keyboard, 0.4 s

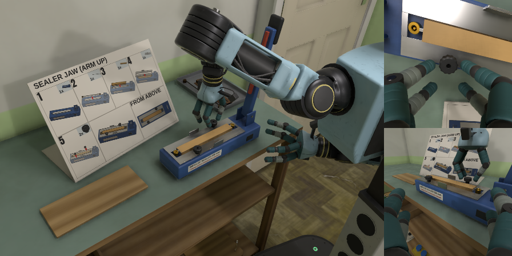R 259 665 803, -98 2 18, 18 -1 98, 112, tips 19 -66 131, 19 66 131, -19 66 131, -19 -66 131. L 81 671 913, 0 100 0, -62 0 -78, 32, tips 19 24 131, 19 -25 131, -19 -24 131, -19 24 131. Base. Camera 757, 2 62 79, 100 -4 0

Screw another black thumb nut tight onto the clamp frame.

L> f1 w1 x21 thumb 0 -10 0 index 0 11 0 middle 0 4 0 ring 0 -5 0
